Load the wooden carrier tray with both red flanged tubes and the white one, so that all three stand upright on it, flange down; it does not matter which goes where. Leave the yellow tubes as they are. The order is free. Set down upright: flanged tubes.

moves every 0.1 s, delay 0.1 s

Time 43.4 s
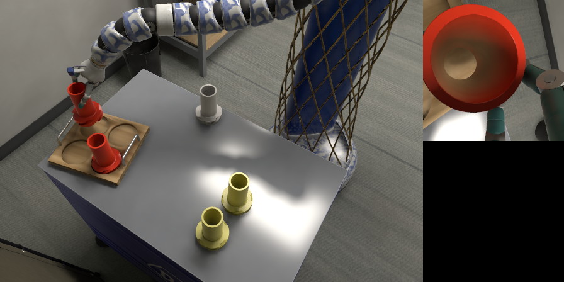C555 R380731469441579485476500597046t500434648i510510647m490510647e488669490

R501499501
hold
hold
R501507500
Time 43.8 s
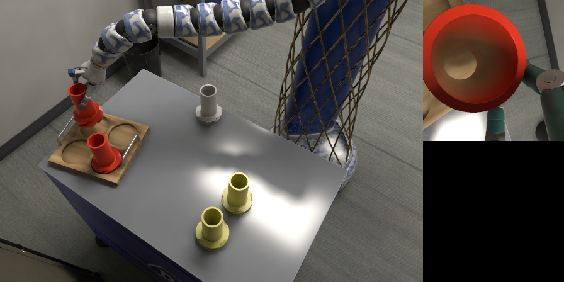C555 R380731469441579485476500597046t500434648i510510647m490510647e488669490

R502514499501500499500
R502520498
R502520497502500499500
R502518498501500500500
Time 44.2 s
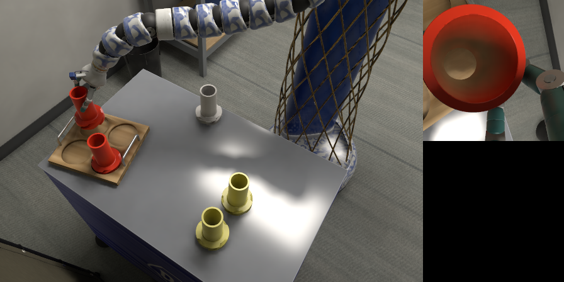C555 R380736468441580486476500597046t500434648i509510647m490510647e487669487

R503517499
R501512500
R501509500
hold
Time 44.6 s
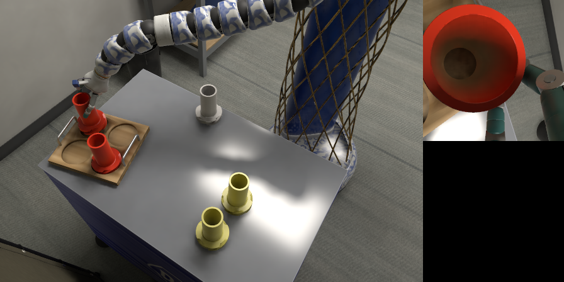C555 R380742468441580487476499597046t500434648i509510647m490510647e487670485

R502502501
hold
hold
hold
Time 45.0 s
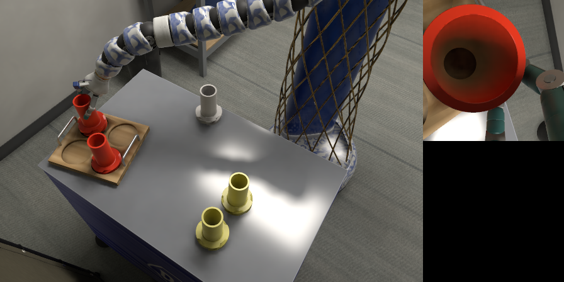C555 R380744468441580487476499597046t500434648i509510647m490510647e487670485

hold
R502499502
hold
hold
R501499501
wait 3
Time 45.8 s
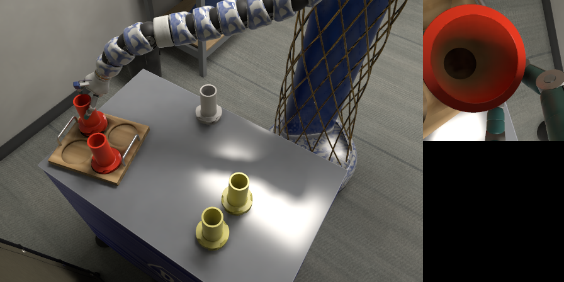C555 R380744468441580487476499597046t500434648i509510647m490510647e487671485

hold
R501500501
R501501501
R501502501
R502502501
R502503501
